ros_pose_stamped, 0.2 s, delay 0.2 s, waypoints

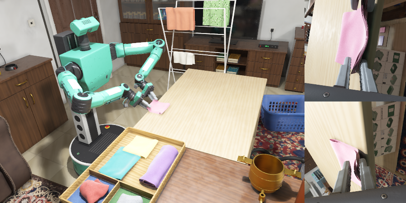R 570 -52 808, 72 28 -63, -66 0 -75, 16. L 566 58 805, 79 -36 -50, -53 0 -85, 16. Base. Camera 1298 -1245 1668, -43 75 -51, 88 47 -7
right_pose: {position: {x: 0.5704, y: -0.0516, z: 0.8085}, orientation: {x: -0.680, y: 0.595, z: -0.199, w: 0.381}}
right_gripper: {position: 0.0159}
left_pose: {position: {x: 0.5661, y: 0.0578, z: 0.8049}, orientation: {x: -0.546, y: 0.671, z: -0.449, w: 0.224}}
left_gripper: {position: 0.0159}
base: {forward: 0.0000, left: 0.0000, turn_left: 0.000}

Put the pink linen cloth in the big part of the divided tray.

right_pose: {position: {x: 0.5649, y: -0.0521, z: 0.8016}, orientation: {x: -0.680, y: 0.595, z: -0.200, w: 0.380}}
right_gripper: {position: 0.0028}
left_pose: {position: {x: 0.5618, y: 0.0574, z: 0.7980}, orientation: {x: -0.545, y: 0.671, z: -0.449, w: 0.225}}
left_gripper: {position: 0.0028}
base: {forward: -0.0007, left: -0.0003, turn_left: 0.000}
